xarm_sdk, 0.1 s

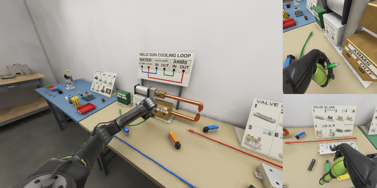R 434 -334 211, 9 50 -86, 89 -42 -16, 72, tips 15 -12 123, 15 106 124, 6 44 75, -10 40 66, -21 39 60. L 607 302 72, 42 -28 -86, -17 -96 22, 2, tips 17 -34 106, 18 -57 108, 6 -45 63, -10 -43 56, -22 -42 51. Base. Head 34 25. Camera 99 50 532, 75 50 -43, 56 -83 0
right.set_servo_cartesian([433.8, -334.2, 211.2, -169.7, -29.0, 59.6])
right.set_gripper_position(637)
right.move_thumb(15.1, -12.3, 123.0)
right.move_index(15.4, 105.5, 123.8)
right.move_middle(5.9, 43.9, 74.7)
right.move_ring(-10.1, 40.2, 66.5)
right.move_little(-21.1, 39.3, 59.6)
left.set_servo_cartesian([607.1, 302.4, 71.9, 165.6, -26.8, -3.7])
left.set_gripper_position(20)
left.move_thumb(17.3, -33.7, 106.2)
left.move_index(18.4, -57.2, 107.8)
left.move_middle(6.2, -44.7, 62.6)
left.move_ring(-10.1, -42.6, 56.2)
left.move_little(-21.7, -41.7, 51.2)
base.move(0.0, 0.0, 0.0)
head.move(33.8, 25.5)

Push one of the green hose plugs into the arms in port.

right.set_servo_cartesian([433.7, -334.3, 211.1, -169.7, -29.1, 59.6])
right.set_gripper_position(633)
right.move_thumb(14.9, -12.0, 123.1)
right.move_index(15.7, 105.6, 124.2)
right.move_middle(5.8, 43.0, 75.2)
right.move_ring(-10.2, 40.2, 66.6)
right.move_little(-20.8, 39.3, 59.5)
left.set_servo_cartesian([622.7, 312.0, 59.8, 164.8, -25.5, 5.7])
left.set_gripper_position(1)
left.move_thumb(20.3, -54.3, 94.0)
left.move_index(22.3, -38.0, 94.5)
left.move_middle(6.2, -44.7, 62.5)
left.move_ring(-10.6, -42.1, 56.6)
left.move_little(-21.0, -40.8, 52.0)
base.move(-0.1, -0.2, 0.0)
